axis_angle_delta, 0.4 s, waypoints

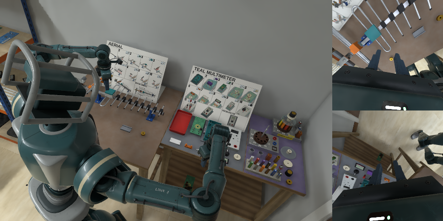R 461 -381 182, 0 0 -100, -92 39 0, 32. L 428 292 212, 1 0 -100, -46 -89 -1, 38. Base. Camera -141 -558 1056, 57 42 -71, 68 -73 11

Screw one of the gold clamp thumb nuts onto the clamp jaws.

right position: 0.0 0.0 0.0
left position: 1.5 -8.6 -4.4; rotation: -0.02 0.01 1.00 15.9; gripper: 4.1
base: 0.0 0.0 0.0
